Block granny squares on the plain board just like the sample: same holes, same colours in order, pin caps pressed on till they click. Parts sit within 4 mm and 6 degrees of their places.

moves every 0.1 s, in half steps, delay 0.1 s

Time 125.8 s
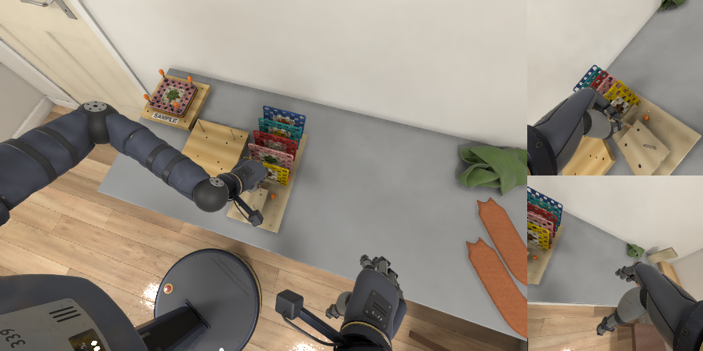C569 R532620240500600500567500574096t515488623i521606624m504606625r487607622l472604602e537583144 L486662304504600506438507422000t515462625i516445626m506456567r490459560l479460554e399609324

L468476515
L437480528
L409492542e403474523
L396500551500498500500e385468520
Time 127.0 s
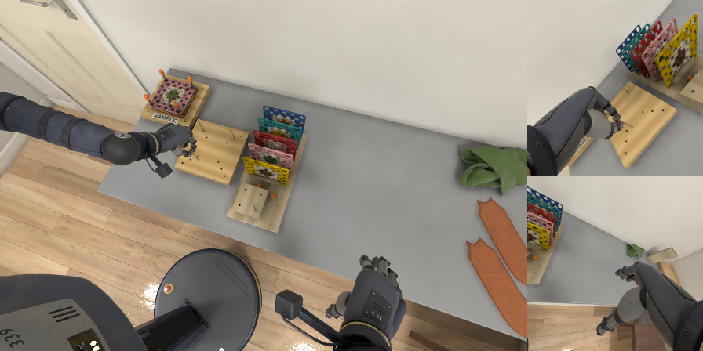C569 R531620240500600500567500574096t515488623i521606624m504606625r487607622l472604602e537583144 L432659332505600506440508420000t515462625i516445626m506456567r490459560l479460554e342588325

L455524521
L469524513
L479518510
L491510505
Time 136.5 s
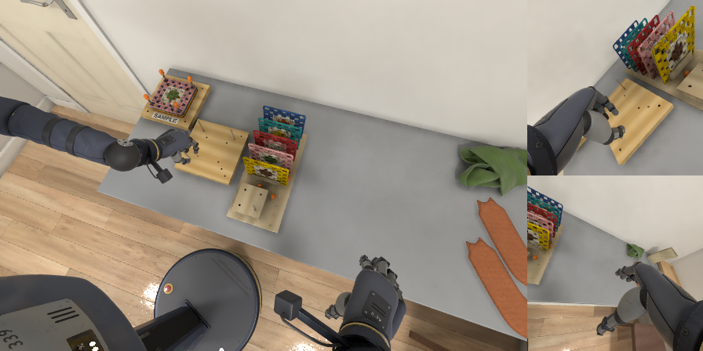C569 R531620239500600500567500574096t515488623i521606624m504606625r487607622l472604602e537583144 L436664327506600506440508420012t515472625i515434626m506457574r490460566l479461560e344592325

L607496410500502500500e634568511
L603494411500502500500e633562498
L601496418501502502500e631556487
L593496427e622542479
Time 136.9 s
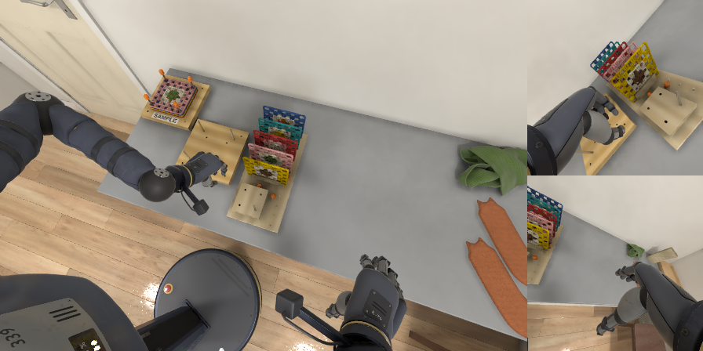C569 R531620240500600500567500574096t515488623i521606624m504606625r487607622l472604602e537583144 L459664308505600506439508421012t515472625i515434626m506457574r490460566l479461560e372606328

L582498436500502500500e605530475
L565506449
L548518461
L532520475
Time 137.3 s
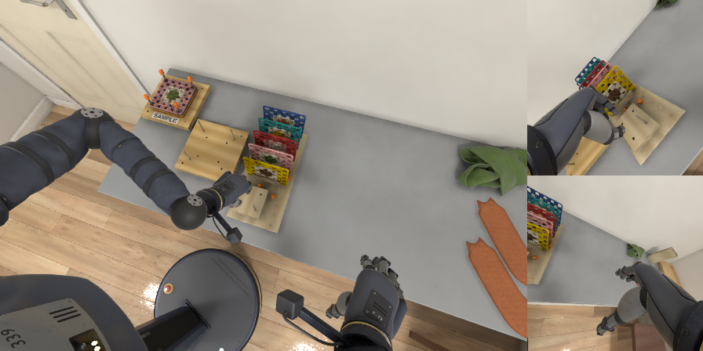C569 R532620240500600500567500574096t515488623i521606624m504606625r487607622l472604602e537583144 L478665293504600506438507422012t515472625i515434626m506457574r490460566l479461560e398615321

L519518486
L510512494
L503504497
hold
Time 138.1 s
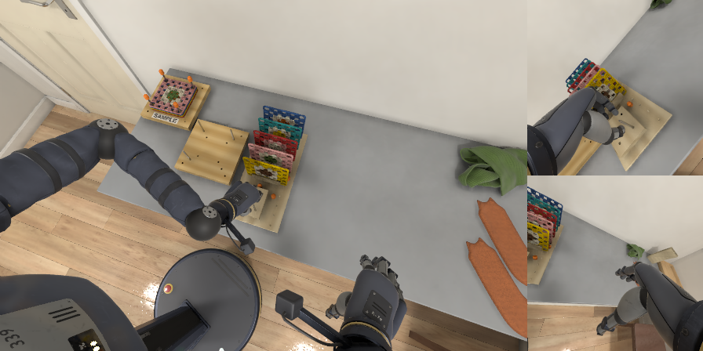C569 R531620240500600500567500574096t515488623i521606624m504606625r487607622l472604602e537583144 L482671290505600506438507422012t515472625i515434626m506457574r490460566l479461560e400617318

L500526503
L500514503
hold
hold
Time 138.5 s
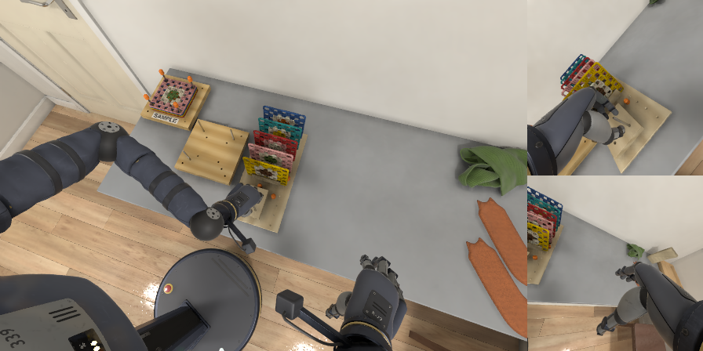C569 R532620240500600500567500574096t515488623i521606624m504606625r487607622l472604602e537583144 L482675291505600506438507422012t515472625i515434626m506457574r490460566l479461560e399619317

hold
Lt500494500i500507500
hold
Lt500494500i500507500
Lt500494499i501508499
Lt500494500i501507500
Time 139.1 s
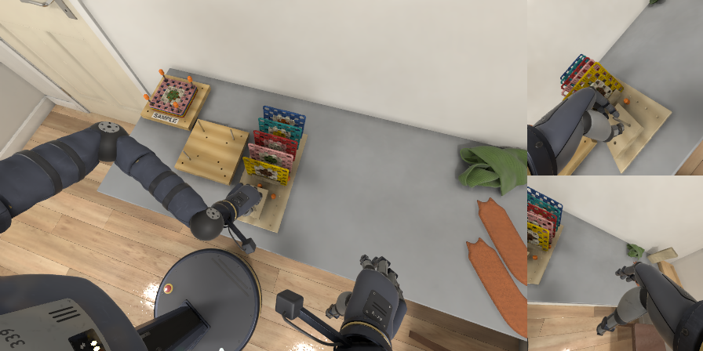C569 R531620240500600500567500574096t515488623i521606624m504606625r487607622l472604602e537583144 L482675291505600506438507422002t515466625i516441626m506457574r490460566l479461560e399619317

Li501507500
Lt500499500i500504500
Lt501496498i501506497l500500499
Lt501491496i502510496m501500497r500500497l501500497
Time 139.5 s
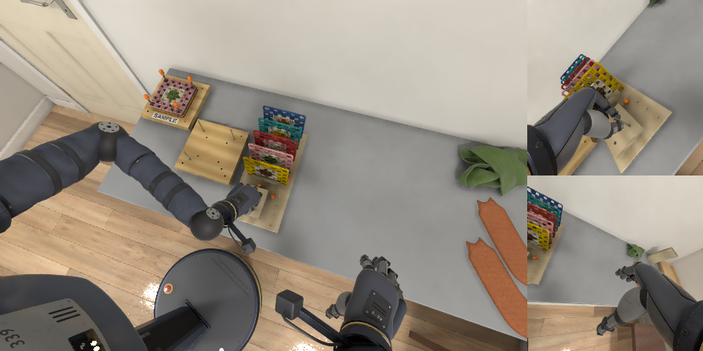C569 R531620240500600500567500574096t515488623i521606624m504606625r487607622l472604602e537583144 L482675291505600506438508422000t515463625i516445626m506457574r490460566l479461560e399619317

Lt501489496
L499488498i501505497m500500497r500500497
L499466498t501489497m500500497r500500497l501500497
L502448499m500500497r500500497
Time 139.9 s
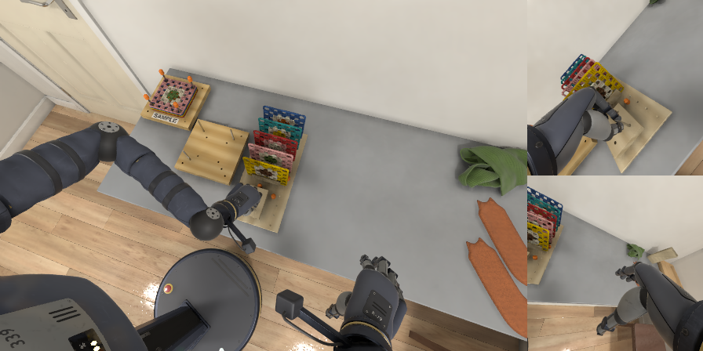C569 R531620240500600500567500574096t515488623i521606624m504606625r487607622l472604602e537583144 L481675291505600506438507422000t515465625i517450625m507457571r490460563l479461557e399619318

L501444502i501504498m500500497e509478513
L501454502t502489497i501504498m500500497r500500497l500500498e509478513
L500468500
L498482501i500504498m500500497r500499497l500499498
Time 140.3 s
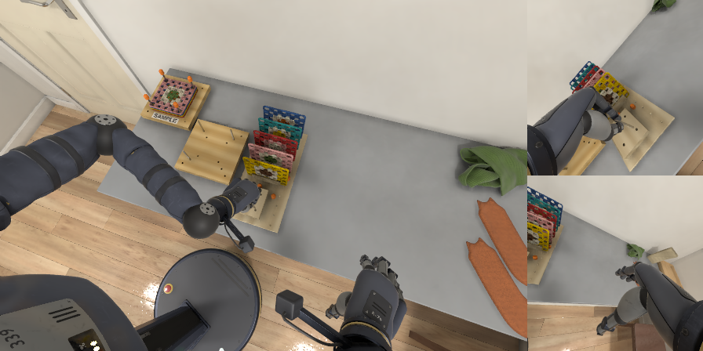C569 R531620240500600500567500574096t515488623i521606624m504606625r487607622l472604602e537583144 L482664291505600506438508422000t515465625i517449625m506457567r491460560l479461554e401615320

L500492500
L500498500
Lt502490497i500502498m500499498r499499499l500499499
Lt502493498i500500499m500499499r499498500
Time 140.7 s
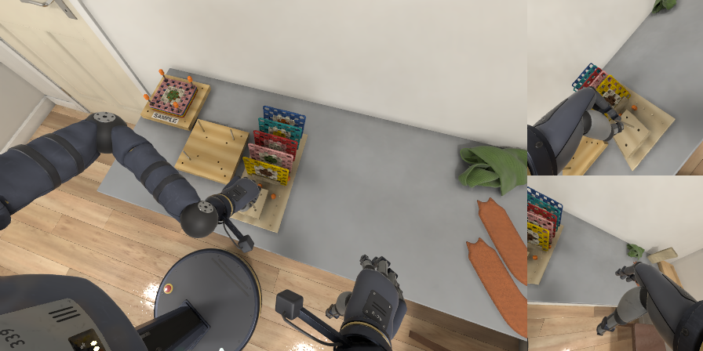C569 R531620240500600500567500574096t515488623i521606624m504606625r487607622l472604602e537583144 L482662291505600506438507422000t515465625i517450625m506457565r491459557l479460552e401614321

L494494505t502494498i500499499m500499501r499499501l500499501
L485480519t502493498m500500503r500499502l500500502
L464480541i500500499m500500503r500500502
L441492567501498502500m500500503r500500502l500501502
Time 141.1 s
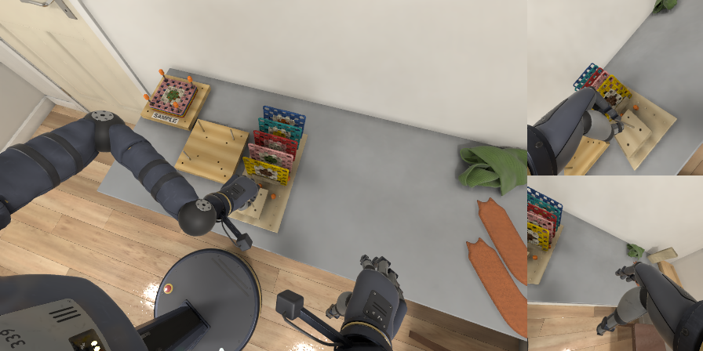C569 R532620240500600500567500574096t515488623i521606624m504606625r487607622l472604602e537583144 L480660293505600506438508422000t516466625i517449625m506456565r490458558l479459553e399613322

L425502584e398464533
L420502594501498502500e387456529
L423500591503496500500e392456519
L431500579e404460509
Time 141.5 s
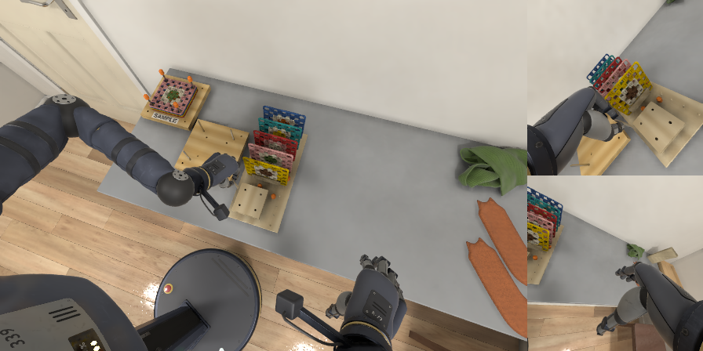C569 R531620240500600500567500574096t515488623i521606624m504606625r487607622l472604602e537583144 L466659310504600507439508421000t516465625i517449625m506456568r490458560l478460555e379606328

L444506564e425466502
L457518548
L468524533
L481522521
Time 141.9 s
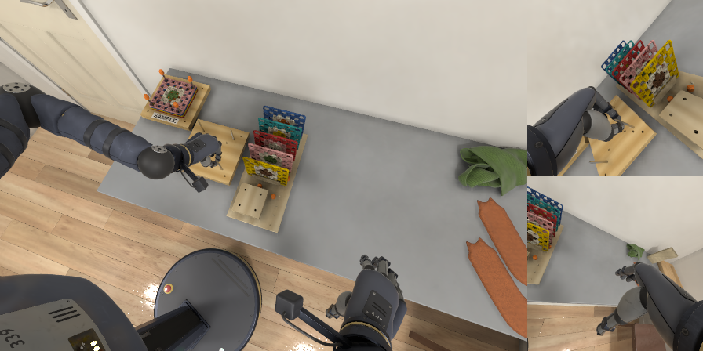C569 R531620240500600500567500574096t515488623i521606624m504606625r487607622l472604602e537583144 L454661324504600508440509421000t516465625i517449625m506456568r490458560l478460555e362599329

L492514512
L497506505
hold
hold
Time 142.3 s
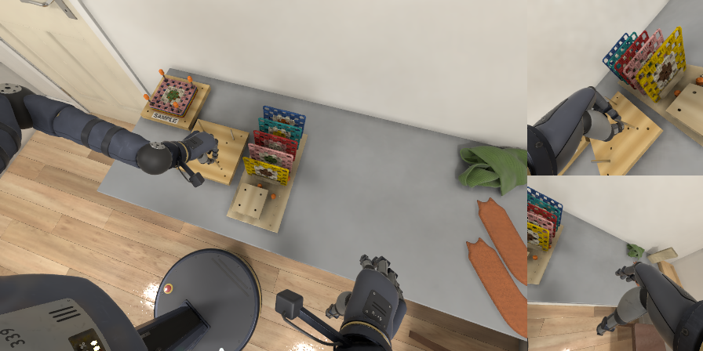C569 R532620240500600500567500574096t515488623i521606624m504606625r487607622l472604602e537583144 L451664327504600508440508421000t516465625i517449625m506456568r490458560l478460555e359599329

L501514502
L503528503
L503528503
L503516503
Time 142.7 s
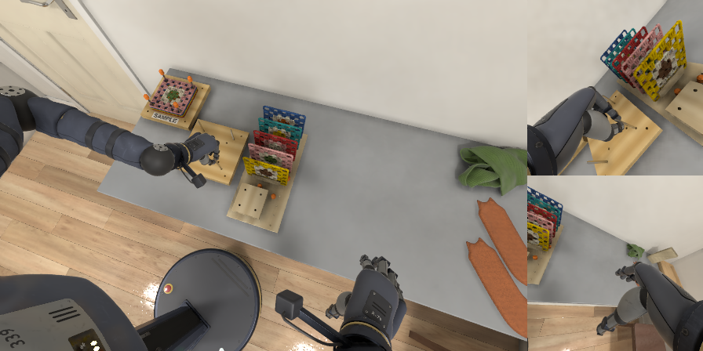C569 R531620240500600500567500574096t515488623i521606624m504606625r487607622l472604602e537583144 L451668328504600508440508420000t516465625i517449625m506456568r490458560l478460555e360600328

L501508502
L500504500t500493498i500500499
L500502500
hold
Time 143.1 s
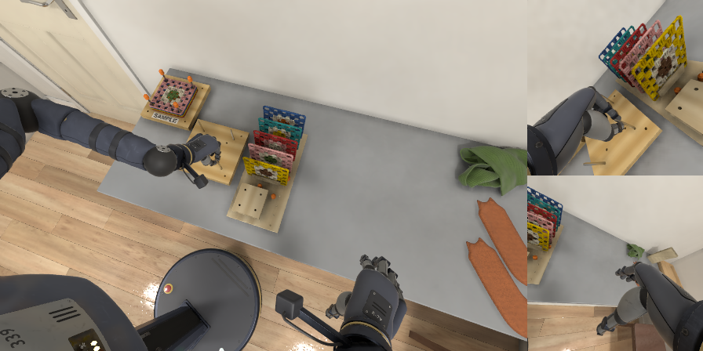C569 R531620240500600500567500574096t515488623i521606624m504606625r487607622l472604602e537583144 L452669328504600508440508420000t515465625i517449625m506456568r490458560l478460555e360601328

hold
L498500501
hold
L497500500
L497500500
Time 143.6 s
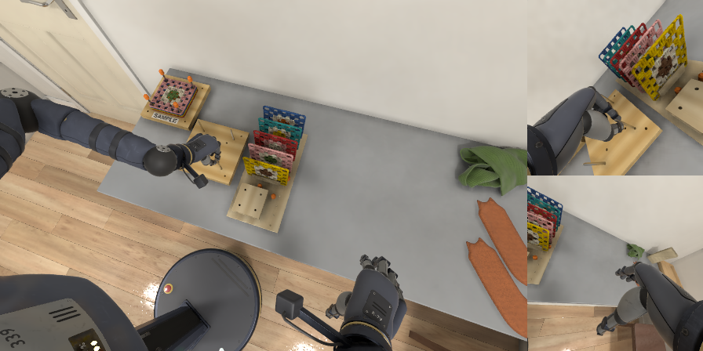C569 R531620240500600500567500574096t515488623i521606624m504606625r487607622l472604602e537583144 L452670328504600508440508421000t515465625i517449625m506456568r490458560l478460555e360601328

L498500501
hold
hold
L500500500
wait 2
L500500497
hold
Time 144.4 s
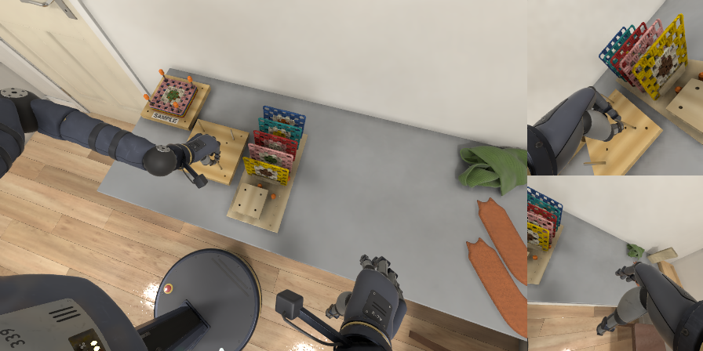C569 R531620240500600500567500574096t515488623i521606624m504606625r487607622l472604602e537583144 L451670328504600508440508420000t515465625i517449625m506456568r490458560l478460555e360601328

hold
L500500500
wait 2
L500502500
L499506498
L499508498
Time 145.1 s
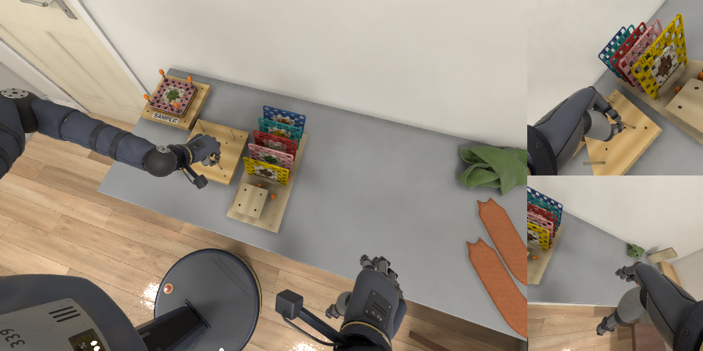C569 R531620240500600500567500574096t515488623i521606624m504606625r487607622l472604602e537583144 L451670328504600508440508420000t515465625i517449625m506456568r490458560l478460555e360601328

L499506498
L499506498
L500508500t501492498i500501499
Lt501491498i500501499m500500499
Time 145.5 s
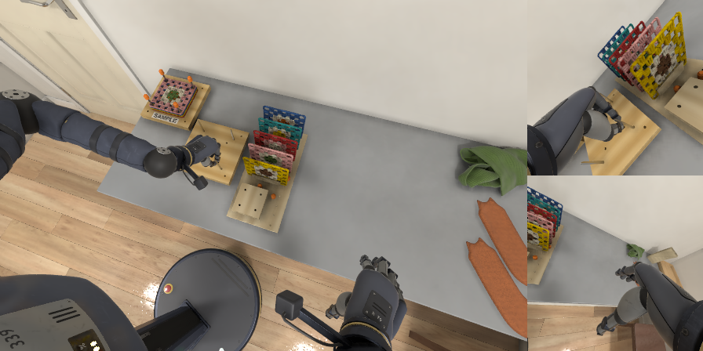C569 R531620240500600500567500574096t515488623i521606624m504606625r487607622l472604602e537583144 L451671328504600508440509421000t515465624i517448626m506456568r490458560l478460555e360602327

Lt502490497i501502499r500500499l501499499
Lt502489497i501503498m500500498r500500498l501499498
Li501504498m500500497r500499497
L499500498i501505498l500499498
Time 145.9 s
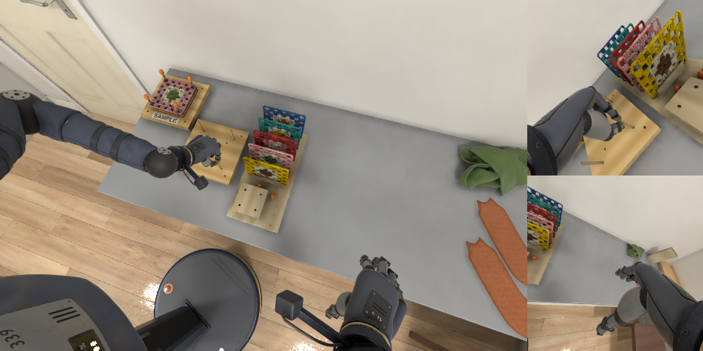C569 R531620240500600500567500574096t515488623i521606624m504606625r487607622l472604602e537583144 L451671328504600508440509421000t515464624i517448626m506456566r490458558l479459553e360602327

L499484498m500500497r500499498
L500466500i500505498r500499498l500499499
L500462500t502492498i500501499e499478508
L500472500t501494498i499500499m500500502r500500501l500501501e501482507
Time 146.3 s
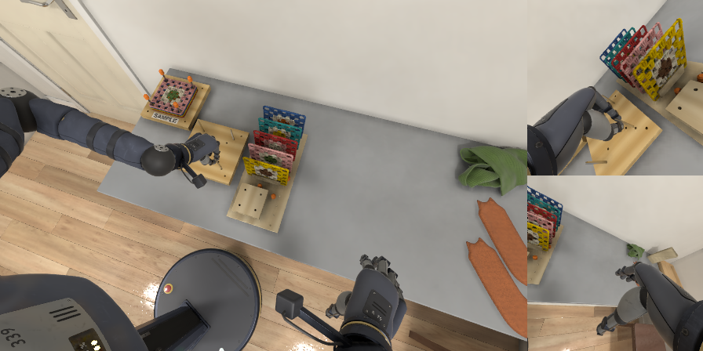C569 R531620240500600500567500574096t515488623i521606624m504606625r487607622l472604602e537583144 L451667328504600508440508421000t515465625i517449625m506456563r490457556l478458552e359601328

L500486500i500500499m500500503r500501502
Lt501493498i500500499m500500504r500501503l501501502
Li500500499r500501502l501501502
hold
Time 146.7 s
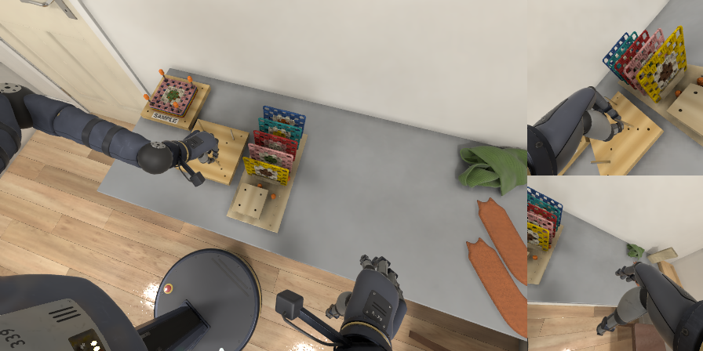C569 R531620240500600500567500574096t515488623i521606624m504606625r487607622l472604602e537583144 L451664328504600508440508421000t515465625i517448626m506456567r490458559l479460554e359598329

hold
L500512497
L500522497
L497524497
L497518500
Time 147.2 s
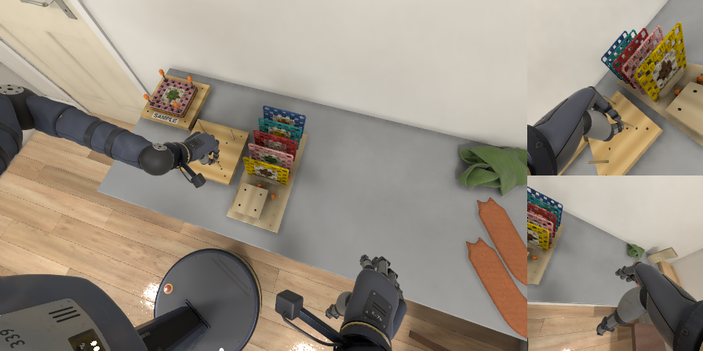C569 R531620240500600500567500574096t515488623i521606624m504606625r487607622l472604602e537583144 L451667327504600508440508420000t515465625i517448626m506456567r490458560l479460554e360600328

L500512500
L500506500
hold
L500500500
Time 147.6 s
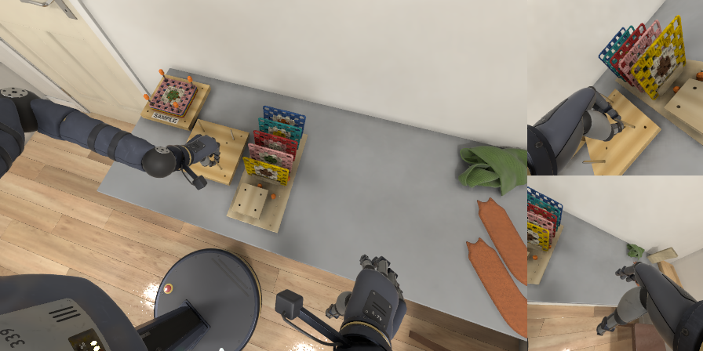C569 R531620240500600500567500574096t515488623i521606624m504606625r487607622l472604602e537583144 L451669327504600508440508421000t515465625i517448626m506456567r490458560l479460554e360601328

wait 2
L499502498
L499506498
L498508501
L500506503
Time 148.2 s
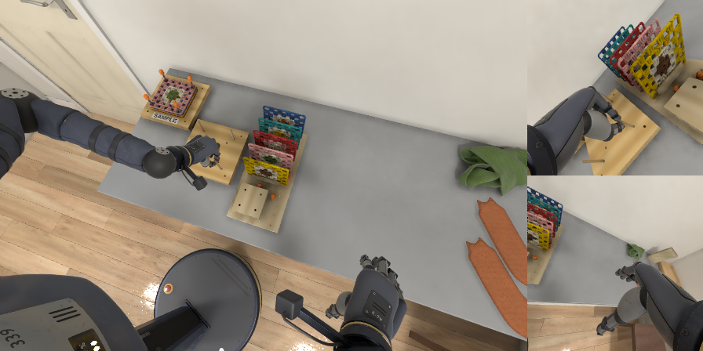C569 R531620240500600500567500574096t515488623i521606624m504606625r487607622l472604602e537583144 L451671327504600508440508421000t515465625i517448626m506456567r490458560l479460554e360601328

L501506502
hold
L500502500
hold
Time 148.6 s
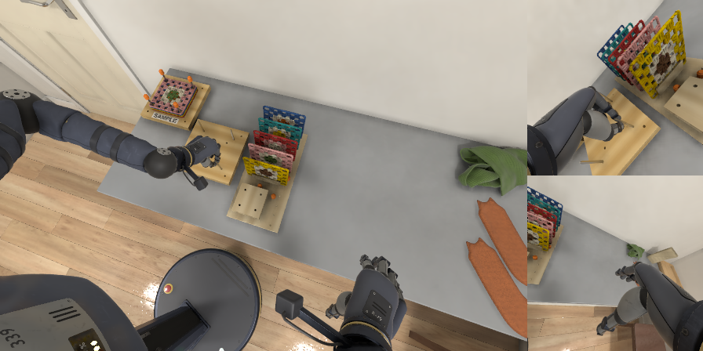C569 R531620240500600500567500574096t515488623i521606624m504606625r487607622l472604602e537583144 L451672328504600508440508421000t515465625i517448626m506456567r490458560l479460554e360602327

hold
L500504500498498501500
L501510502497498503500
L501514502
L503514500498502501500
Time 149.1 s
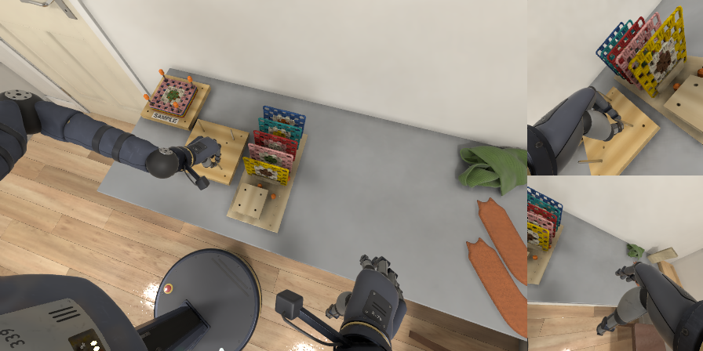C569 R531620240500600500567500574096t515488623i521606624m504606625r487607622l472604602e537583144 L451673328503600506441507420000t515465625i517448626m506456567r490458560l479460554e361603327

L500512500
L498510501
hold
hold
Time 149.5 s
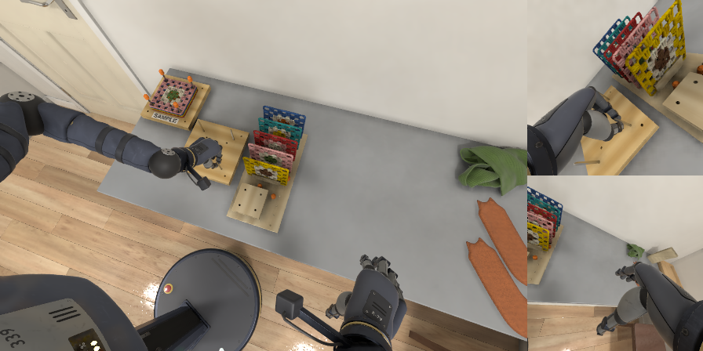C569 R531620240500600500567500574096t515488623i521606624m504606625r487607622l472604602e537583144 L451675328502600506440506420000t515465624i517448626m506456567r490458560l479460554e361603327

hold
Lt500497499
Lt500501500i500499500
Lt500502500i500498501
Lt500503500i499497501
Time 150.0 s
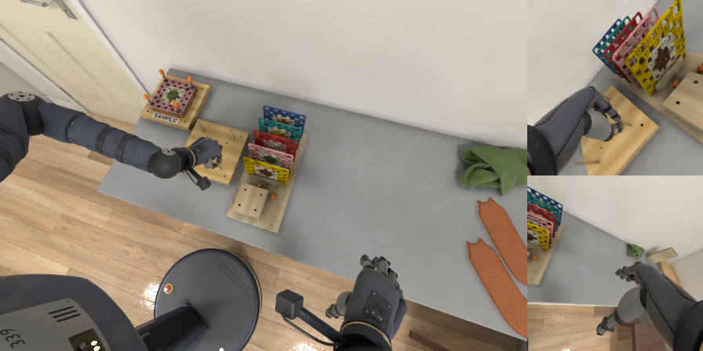C569 R531620240500600500567500574096t515488623i521606624m504606625r487607622l472604602e537583144 L451675328502600506440506420000t515466625i517448626m506456567r490458560l479460554e361603327

Lt500504500i499495501
Lt500507500i498486500m500500502r500501502l500500501
Lt500507500i498483500m500501504r500502503l500501502
Lt500503500i499490499m500501505r500501505l500502503
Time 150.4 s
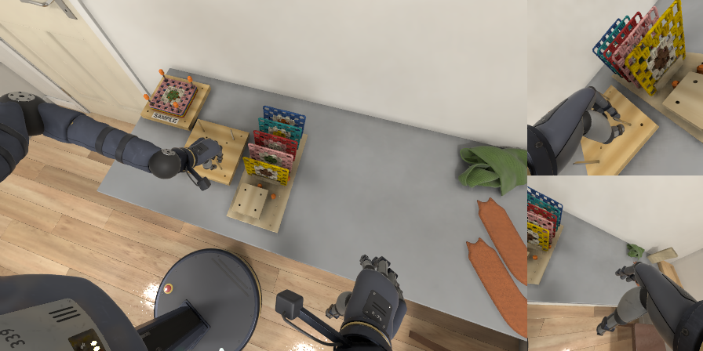C569 R531620240500600500567500574096t515488623i521606624m504606625r487607622l472604602e537583144 L451675328502600506440506420008t515471625i515440627m506456568r490459560l479460555e361603327

Li500497499m500501504
Lt500499500m500500502r500500502l500500502
L502486499t500501500i500500499m500500502r500500502
L502464499l501500501
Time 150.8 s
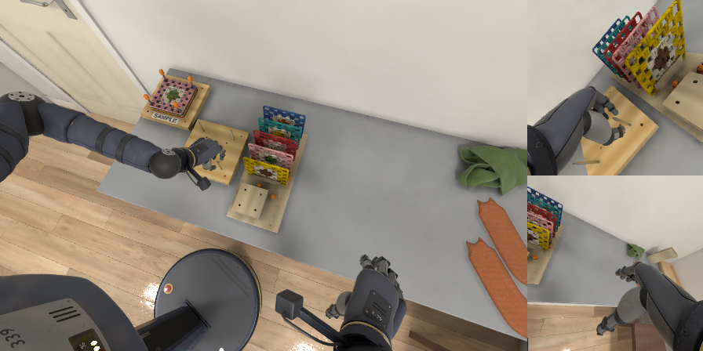C569 R531620240500600500567500574096t515488623i521606624m504606625r487607622l472604602e537583144 L451675328502600506440506420012t515473625i515434626m506457573r490460565l478461558e361603327

L500450500l501500502
L499450498i500499500e499476508
L499458498
L500468500
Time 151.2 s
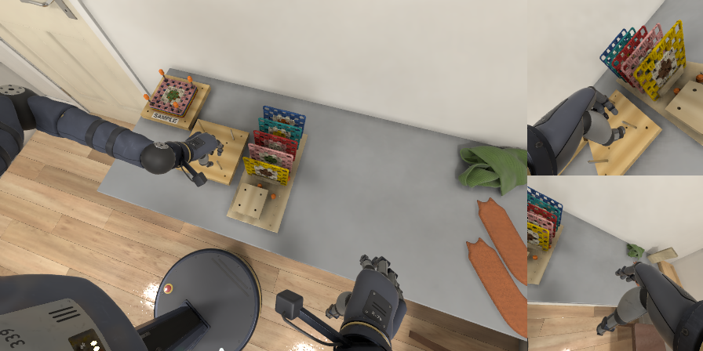C569 R531620240500600500567500574096t515488623i521606624m504606625r487607622l472604602e537583144 L451664328502600506440506420014t515474625i515433625m506457574r490460566l479461560e360598329

L498480501
hold
L500498500
hold
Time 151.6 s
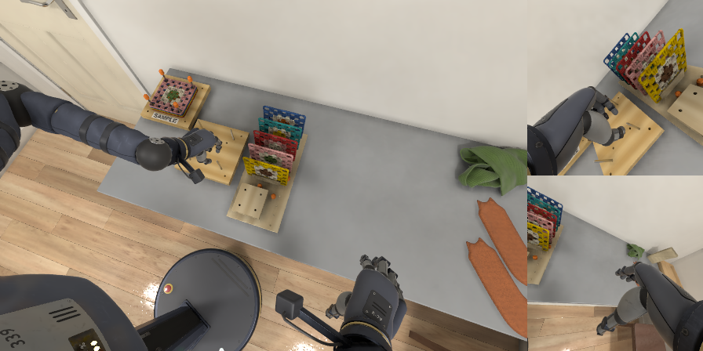C569 R531620240500600500567500574096t515488623i521606624m504606625r487607622l472604602e537583144 L451662328502600506440506420014t515474625i515433625m506457574r490460566l479461560e359597329

hold
Lt500501500i500498501m500500501
Lt500509501i500488502m499499511
Lt500522502i501476502m498487534
Lt500532499i504469499m497459547
Lt500530497i508474497m500440538
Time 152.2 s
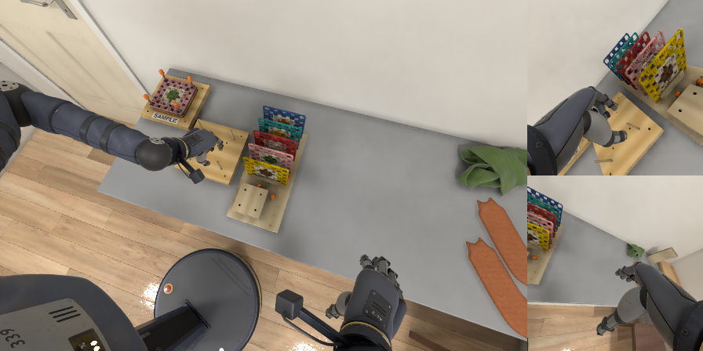C569 R531620240500600500567500574096t515488623i521606624m504606625r487607622l472604602e537583144 L451662328502600506440506420050t515493626i516410627m505446607r490460566l479461560e359597329

Li507484497m502455519
Lm502474502
Lm501490499
Lm500493500
